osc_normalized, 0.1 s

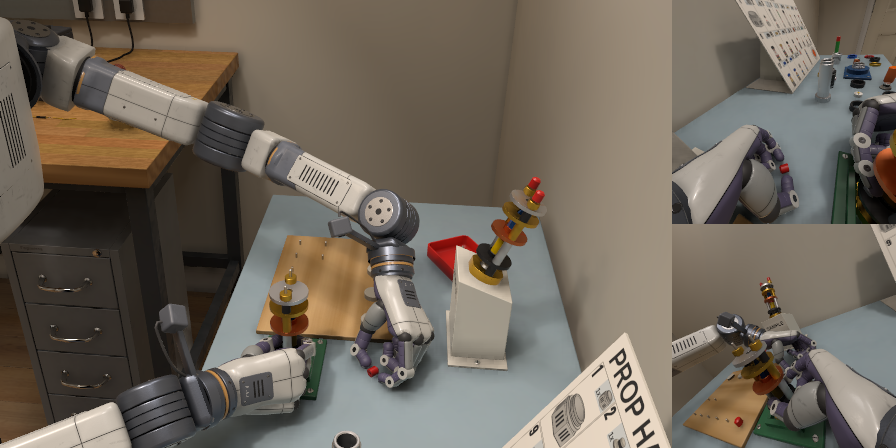R 537 -107 864, 5 93 -37, 99 -1 12, 6, tips 22 32 123, 17 64 125, 7 44 66, -10 42 59, -22 41 53. L 648 -103 817, -35 -35 -87, -67 74 -3, 12, tips 18 -28 106, 18 -66 108, 6 -44 74, -10 -40 66, -22 -39 60. Base. Camera 677 -841 1475, -9 86 -50, 99 11 1

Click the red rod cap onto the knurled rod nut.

[0.000, 0.000, 0.000, 0.000, 0.000, 0.000, 1.00, 0.000, -0.007, 0.001, 0.000, 0.007, 0.006, 0.000, 0.000, 0.000, 0.000, 0.000, 0.000, 0.000, 0.000, 0.000, -0.002, 0.001, 0.003, 0.000, 0.000, 0.000, 0.90, 0.000, -0.009, 0.000, 0.000, 0.008, -0.003, 0.000, 0.000, 0.000, 0.000, 0.000, 0.000, 0.000, 0.000, 0.000, 0.000, 0.000, 0.000]
